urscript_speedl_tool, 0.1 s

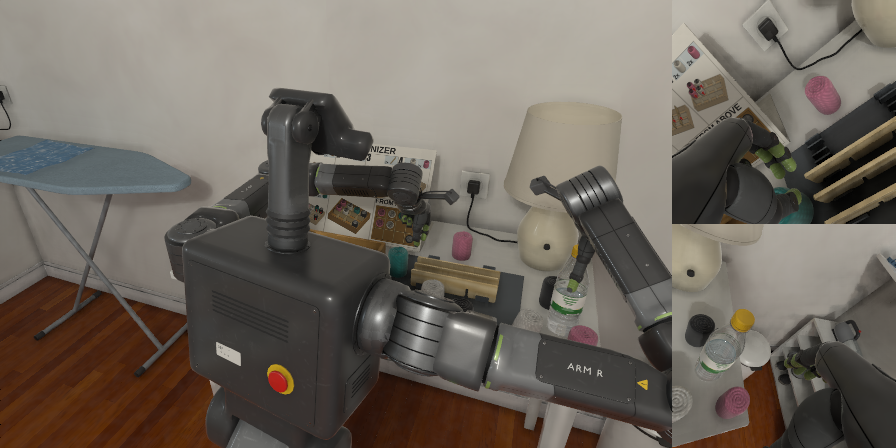R 453 506 692, 0 100 0, 88 0 47, 96, tips 15 -12 123, 21 106 124, 4 106 125, -13 107 122, -28 104 102. L 191 612 1022, 0 100 -1, -39 -1 -92, 18, tips 15 -31 124, 23 -63 125, 6 -63 125, -10 -40 66, -21 -39 60. Camera 738, -2 48 88, 100 4 0

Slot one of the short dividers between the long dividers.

speedl(in_tool([0.000, 0.000, 0.000, 0.00, 0.00, 0.00]), a=5) # right
rq_move(0) # right
set_thumb([0.000, 0.000, 0.000]) # right
set_index([0.000, 0.000, 0.000]) # right
set_middle([0.000, 0.000, 0.000]) # right
set_ring([0.000, 0.000, 0.000]) # right
set_little([0.000, 0.000, 0.000]) # right
speedl(in_tool([0.186, -0.060, 0.047, 0.00, 0.00, 0.00]), a=5) # left
rq_move(209) # left
set_thumb([0.000, 0.000, 0.000]) # left
set_index([0.000, 0.000, 0.000]) # left
set_middle([0.000, 0.000, 0.000]) # left
set_ring([0.000, 0.000, 0.000]) # left
set_little([0.000, 0.000, 0.000]) # left
